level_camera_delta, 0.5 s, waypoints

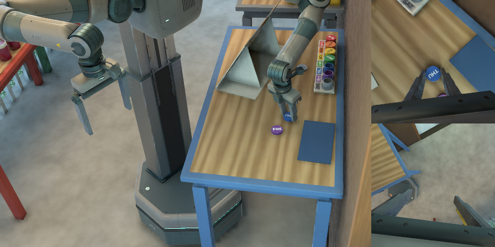R -323 898 1039, 0 100 0, -74 0 -68, 128. L 269 1337 1468, 19 97 15, 62 0 -79, 44. Base. Camera 1356, -8 67 74, 99 11 0

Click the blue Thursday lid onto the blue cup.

R500500500500500500500 L610446638500500500491 B500500500
